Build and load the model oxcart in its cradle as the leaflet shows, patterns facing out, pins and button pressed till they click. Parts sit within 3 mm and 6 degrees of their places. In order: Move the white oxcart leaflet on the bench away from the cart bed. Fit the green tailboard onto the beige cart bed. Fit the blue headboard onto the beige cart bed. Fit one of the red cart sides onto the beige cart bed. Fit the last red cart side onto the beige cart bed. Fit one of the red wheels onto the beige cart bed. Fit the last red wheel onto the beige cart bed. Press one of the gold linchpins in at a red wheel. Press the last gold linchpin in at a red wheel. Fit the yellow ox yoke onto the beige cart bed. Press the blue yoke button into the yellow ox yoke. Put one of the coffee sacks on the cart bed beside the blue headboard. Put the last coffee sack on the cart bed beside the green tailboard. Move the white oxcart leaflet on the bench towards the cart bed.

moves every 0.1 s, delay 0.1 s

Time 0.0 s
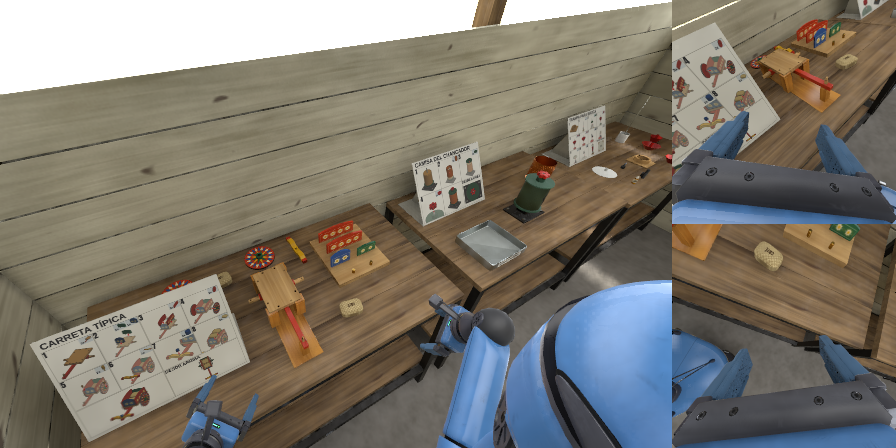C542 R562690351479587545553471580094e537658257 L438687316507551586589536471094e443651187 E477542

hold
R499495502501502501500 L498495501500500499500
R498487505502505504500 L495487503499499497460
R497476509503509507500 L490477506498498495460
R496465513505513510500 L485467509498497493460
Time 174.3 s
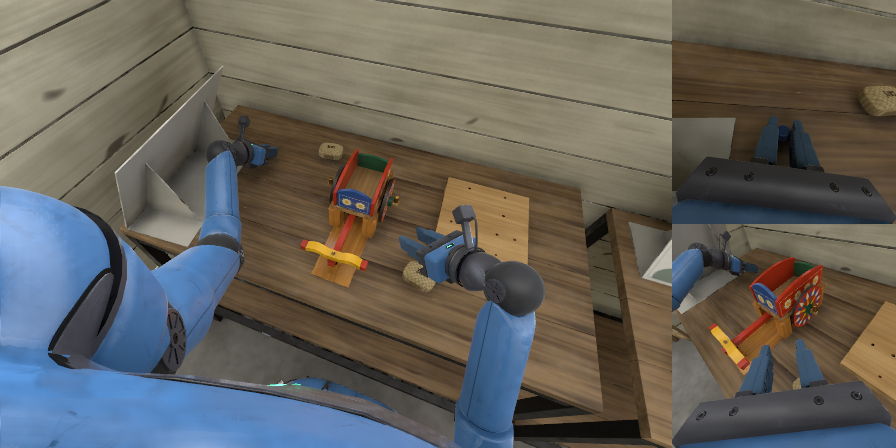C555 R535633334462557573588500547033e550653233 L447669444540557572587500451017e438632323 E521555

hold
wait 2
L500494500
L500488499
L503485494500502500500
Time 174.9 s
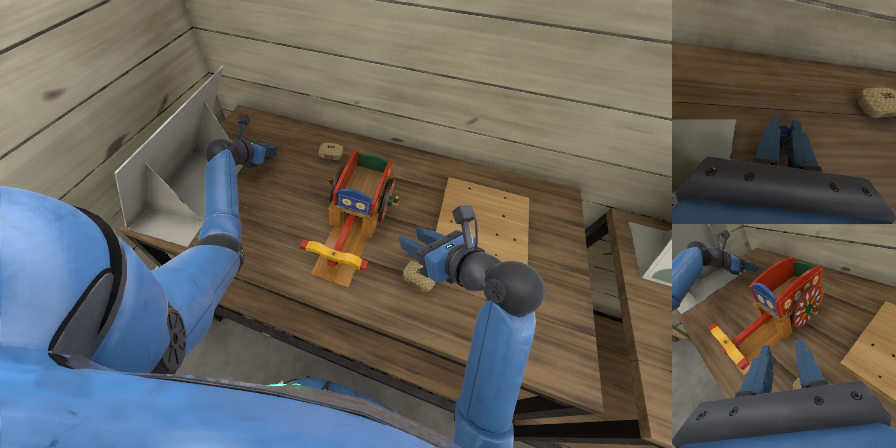C555 R535633334462557573588500547033e550653233 L447667444540557572587500451016e438632323 E521555

L506483488500504500500
L510479478500506500500
L514475469500509500500
L518472460500512499500
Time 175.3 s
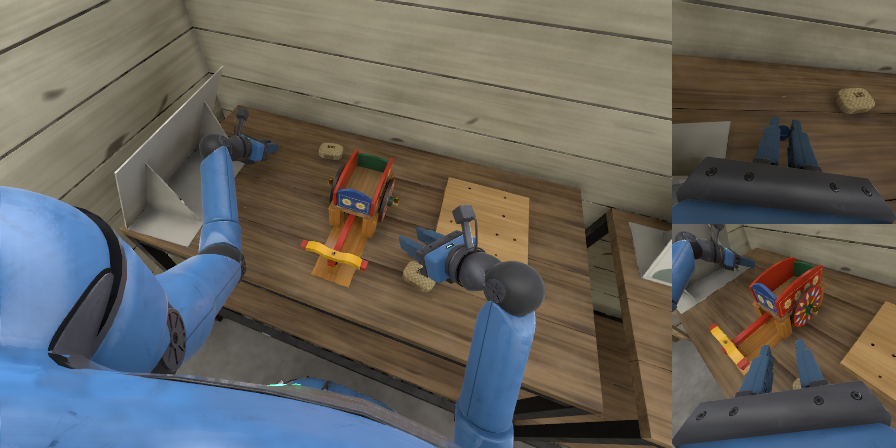C555 R535633334462557573588500547033e550653233 L450659436545557569584501445016e438635319 E521555

L521470454500513499500
L523472450500514500500
L524476448499514500500
L524480447499514499500
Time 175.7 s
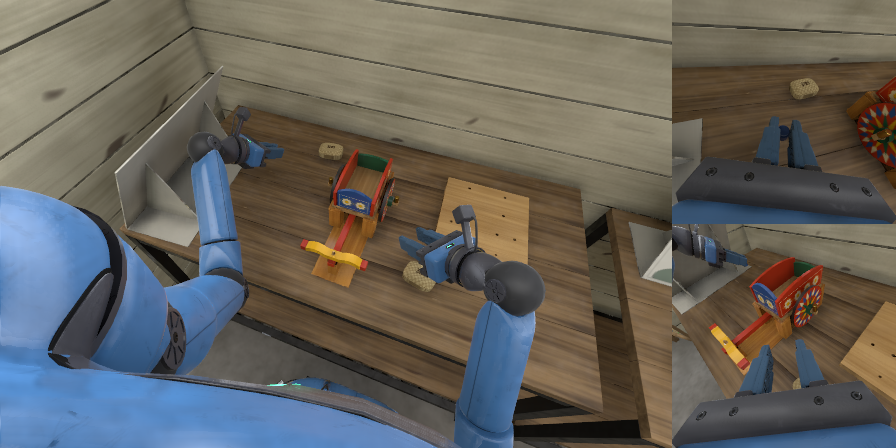C555 R535633334462557573588500547033e550653233 L459646416557557559572501430016e440642309 E521555

L524483446500514499500
L524486444500515500500
L525489443499515500500
L525492443499514499500
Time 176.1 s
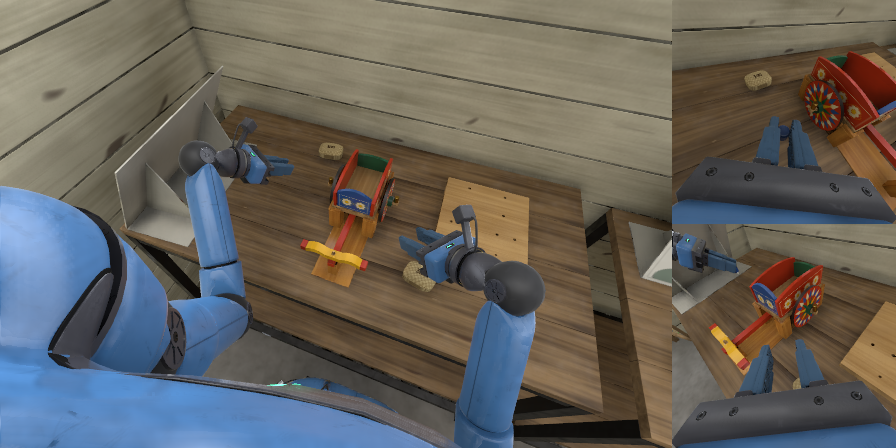C555 R535633334462557573588500547033e550653233 L468639391568557547556501417016e442647298 E521555

L525495443500514499500
L525498443500514500500
L525501442499514500500
L525504442499515500500
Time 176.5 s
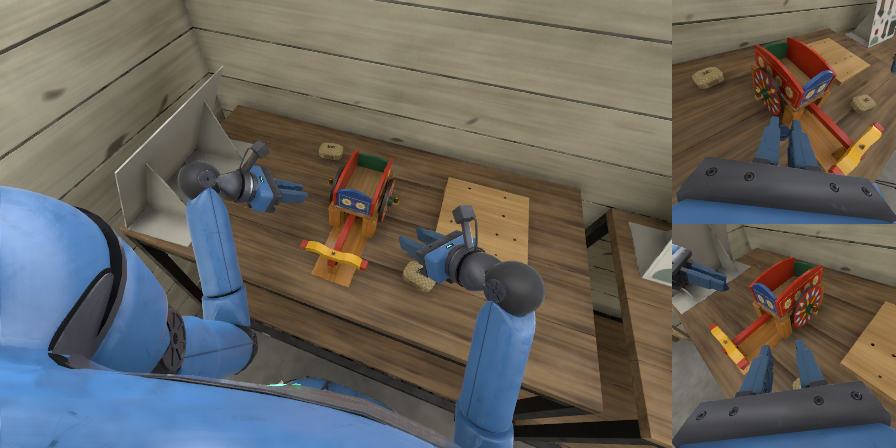C555 R535633334462557573588500547033e550653233 L479638366575557532539501408016e445651286 E521555

L524505444500514499500
L522506449500513499500
L519507457500511500500
L513506468499508500500
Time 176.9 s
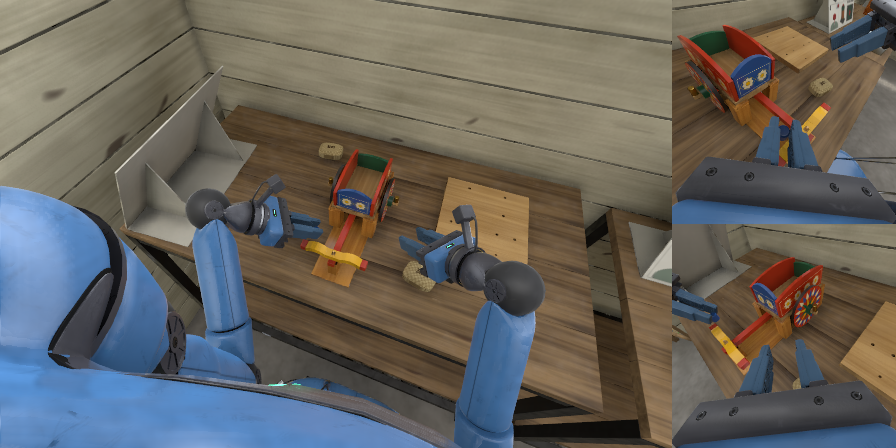C555 R535633334462557573588500547033e550653233 L488640342580557517520501402016e448654270 E521555

L509505478499506500500
L505503489
hold
hold
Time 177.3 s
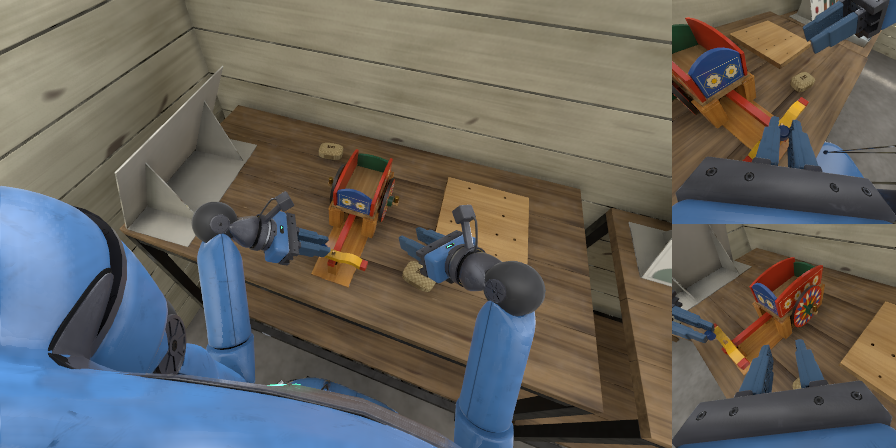C555 R535633334462557573588500547033e550653233 L491642334581558511513500401016e449654262 E521555

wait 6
L501500500
L503501500
L505502501
L505502501
L505502501
